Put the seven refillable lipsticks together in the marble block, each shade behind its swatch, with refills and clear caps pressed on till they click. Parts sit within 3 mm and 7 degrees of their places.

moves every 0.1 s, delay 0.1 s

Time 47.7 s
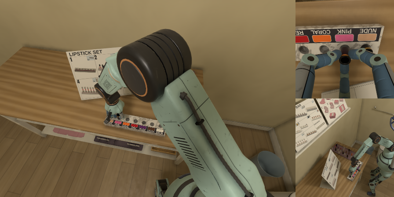C556 R460669337500600502427499569015t500485646i514508646m486507646e503542296 E497556

R500505500
R500505500
R500505500
R500505500
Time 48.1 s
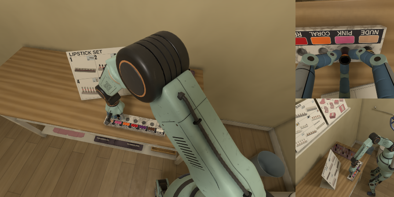C556 R460671337500600502427499569015t500485646i514508646m486507646e502543297 E497556

R500504500
R501504500
R501505500
R500505500
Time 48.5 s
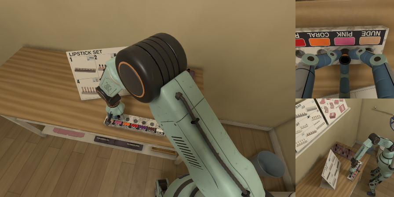C556 R460673337500600502427499569015t500485646i514508646m486507646e501544298 E497556

hold
R500501500
hold
hold
Rt500507497i491495495m509495495
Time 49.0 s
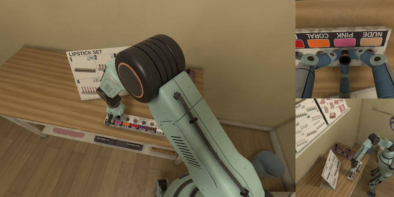C556 R460674337500600502427499569015t500485646i514508646m486508646e501545298 E497556

Rt500501500i499499500m501499500
Rt500498500i502501500m498501500
Rt500496500i503502500m497502500
hold
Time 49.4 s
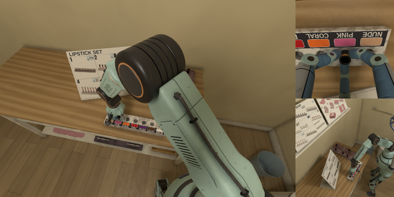C556 R460674337500600502427499569018t500484646i515509647m485508647e501545298 E497556

hold
Rt500499500m499501500
Rt500499500i501500500m499501500
Rt500499500
R500499500t500499500
R500497500i501501500m499500500
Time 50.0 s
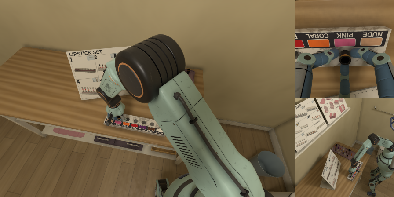C556 R460674337500600502427499569025t500480646i518510646m482510646e501545298 E497556

R500494500t500499500
R500491500
R500487500
R500484500
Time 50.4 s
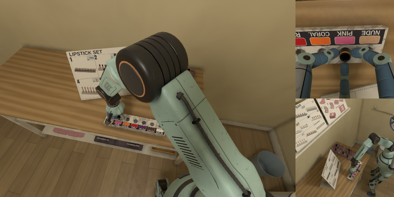C556 R460671337500600502427499569027t500479646i519511646m482510646e502543297 E497556

R500485500
R500489500
hold
hold
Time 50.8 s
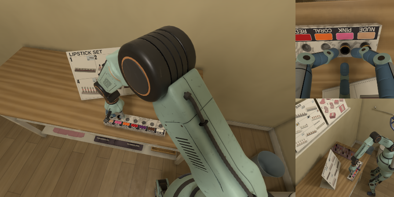C556 R460666337500600502427498569027t500479646i519511646m481510646e504540295 E497556

hold
hold
R502495502
R505489504
R509483506
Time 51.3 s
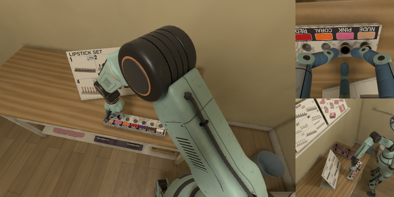C556 R460665337500600502427499569027t500479646i519511646m481510646e504539295 E497556

R513480509
R523485511501497499500
R532491513502494498500
R537496513502493498500
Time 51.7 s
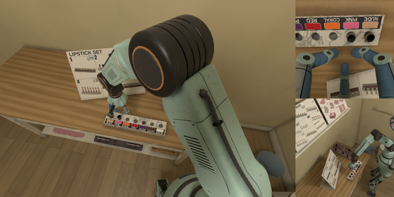C556 R466658341500600503426498567027t500479646i519511646m481510646e510534294 E497556

R539498514502492498500
R540498515502492498500
R540499514502492498500
R541499514502492498500
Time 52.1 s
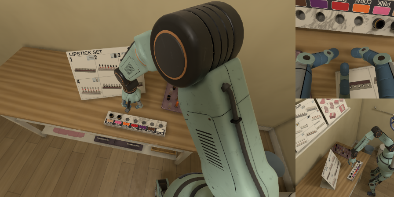C556 R483656347502600506419498558027t500479646i519511646m481510646e518530296 E497556

R542499514502492498500
R542499514502492498500
R541498514502492498500
R541498515502492498500
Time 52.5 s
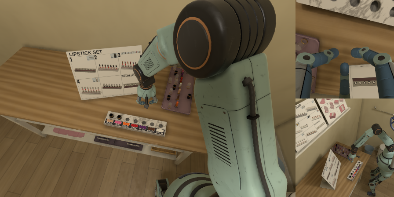C556 R502656353503600509412498547027t500479646i519511646m481510646e527528297 E497556

R539499516502492498500
R538500520503492498500
R536500524503493498500
R533500528502493498500
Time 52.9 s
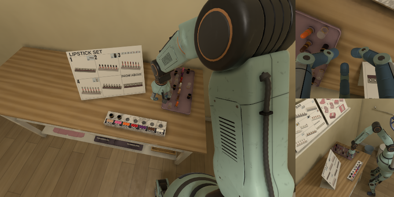C556 R519655361504599513407499536027t500479646i519511646m481510646e535527299 E497556

R531501530502492498500
R530501531502492498500
R530500531503493498500
R530500531503493499500
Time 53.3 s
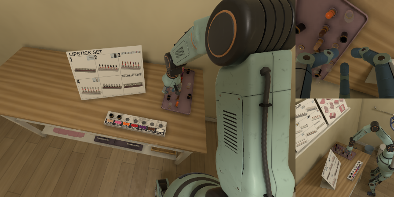C556 R533656374504599516403500525027t500479646i519511646m481510646e542531305 E497556

R531499532503493499500
R531500532502492498500
R531500531502492498500
R531500531503493498500
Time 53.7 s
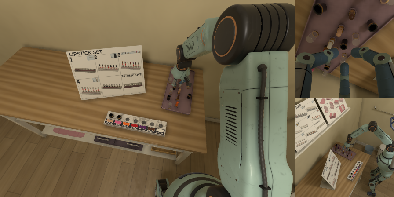C556 R546655388504598519401502514027t500479646i519511646m481510646e548536311 E497556

R531499532503493498500
R530500531503493499500
R530500530503493499500
R530500531503492498500
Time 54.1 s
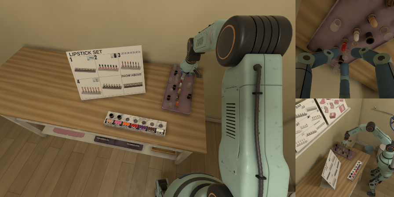C556 R560655402504597523400503503027t500479646i519511646m481510646e555544316 E497556

R527500532502492498500
R522501535502495499500
R517502538
R510504540501499499500
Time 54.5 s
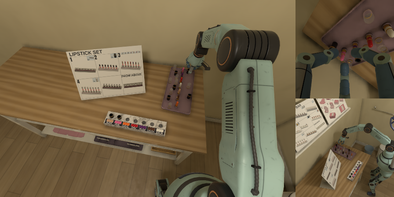C556 R572655416503597526400505492027t500479646i519511646m481510646e561556323 E497556

R505507538
R502513526
R501517513
R500517505
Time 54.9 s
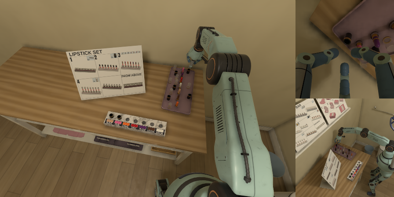C556 R575659430504597525401506491027t500479646i519511646m481510646e563579330 E497556

R500515502
R500508501
hold
hold
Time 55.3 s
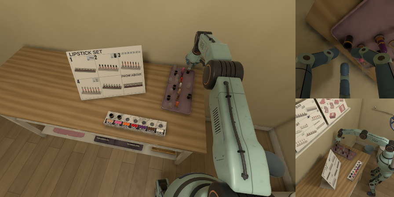C556 R575665432504596526401506491027t500479646i519511646m481510646e563585331 E497556

R500503500
R500507500
R500511500
R500513500
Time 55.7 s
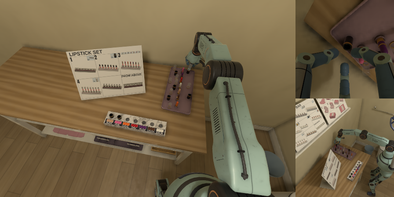C556 R575666432504596526401506491027t500479646i519511646m481510646e563585332 E497556

R500515500
R501515500
R501513500
R500510500
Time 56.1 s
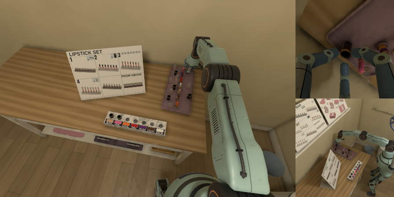C556 R575673432504596526401506491027t500479646i519511646m481510646e563590332 E497556

R500508500
R500504500
R500501500
hold
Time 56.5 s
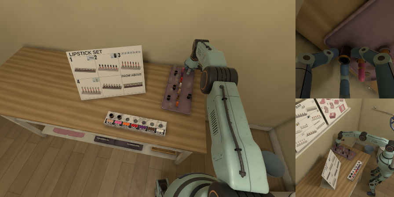C556 R575676432504596526401506491027t500479646i519511646m481510646e563592332 E497556

hold
Rt500504500i496498500m504498500
hold
Rt500504500i496498500
Rt500504500i496498500m504498500
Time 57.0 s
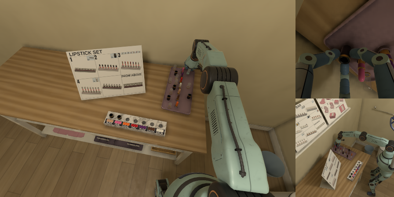C556 R575676432504596526401506491021t500482646i516509646m484509647e563592332 E497556

Rt500501500i499499500m501499500
Rt500503498i495497497m505497497
Rt500506497i491494495m510495495
Rt500508496i490494494m511494494
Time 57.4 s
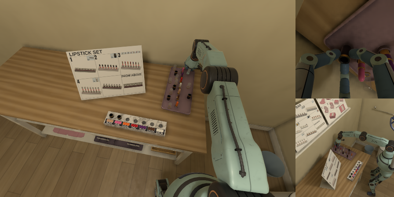C556 R575676432504596526401506491018t500483646i515509646m485508646e563592332 E497556

hold
hold
R500494500m509495495
R500487500
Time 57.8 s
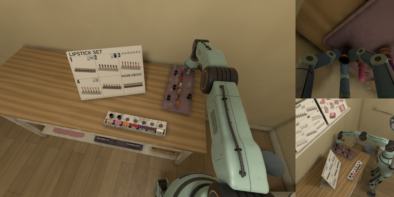C556 R575676432504596526401506491017t500483646i514508646m486508646e563592332 E497556

R501480500
R501474499
R499467498
R496465495
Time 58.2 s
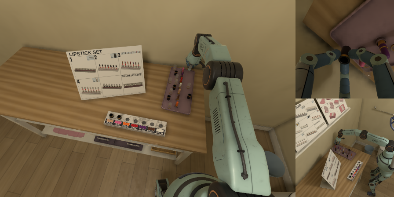C556 R575666432504596527401506491017t500483646i514508646m486508646e563586331 E497556

R490473487499502501500
R483483478499505501500
R477491471499507500500
R474497467499507500500
